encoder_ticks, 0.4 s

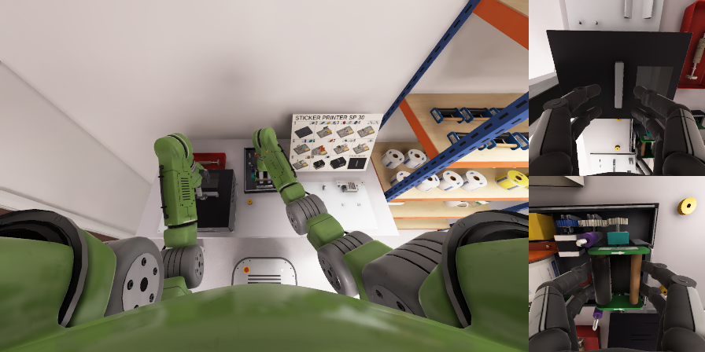R joints -23 17 28 52 139 120 -21, 541 0 79, 0 0 -100, -100 -6 0, 61, tips 18 -38 146, 18 39 146, -18 39 146, -18 -39 146. L joints 10 -37 79 72 118 151 -72, 409 253 187, 0 0 -100, 100 0 0, 46, tips 18 31 147, 18 -31 147, -18 -31 146, -18 31 147. Torso joints 847. Base. Head 0 60. Camera 100 1 827, 50 0 -87, 0 -100 0
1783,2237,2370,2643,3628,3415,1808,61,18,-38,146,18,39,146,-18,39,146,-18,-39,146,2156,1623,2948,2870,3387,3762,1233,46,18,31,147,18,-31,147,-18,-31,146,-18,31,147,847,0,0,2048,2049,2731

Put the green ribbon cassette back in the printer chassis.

1782,2241,2361,2641,3635,3402,1817,46,18,-19,143,18,11,140,-18,11,140,-18,-11,140,2157,1624,2947,2869,3387,3761,1233,46,18,30,147,18,-31,146,-18,-32,146,-18,32,147,847,0,0,2048,2049,2731
